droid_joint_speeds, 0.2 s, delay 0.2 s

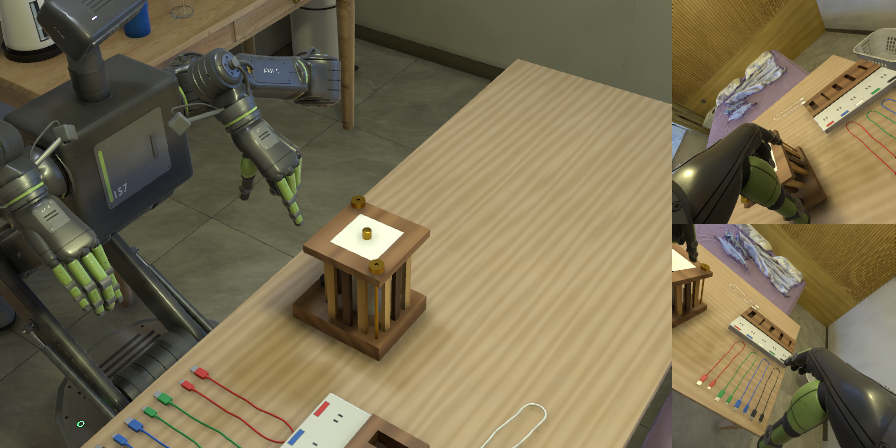R joints 7 116 30 117 -71 78 -142, 368 -327 306, 0 0 -100, 100 0 0, 96, tips 15 -12 123, 21 106 124, 4 106 125, -13 107 122, -28 104 102. L joints 105 7 -63 90 67 -112 73, 463 -33 291, 0 0 -100, -100 1 0, 68, tips 15 10 124, 16 -102 125, 6 -44 74, -10 -40 67, -21 -39 60. Torso joints 256. Base. Camera 1195 -808 1128, -47 61 -64, 80 59 -3

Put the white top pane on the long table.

[0.00, -0.02, -0.02, 0.02, -0.02, 0.00, 0.01, 0.00, 0.000, 0.000, 0.000, 0.000, 0.000, 0.000, 0.000, 0.000, 0.000, 0.000, 0.000, 0.000, 0.000, 0.000, 0.000, -0.16, 0.45, -0.07, 0.01, 0.09, 0.54, -0.76, 0.46, 0.000, -0.037, 0.001, 0.000, 0.016, -0.003, 0.000, 0.000, 0.000, 0.000, 0.000, 0.000, 0.000, 0.000, 0.000, 0.008, 0.000, 0.000, 0.00]
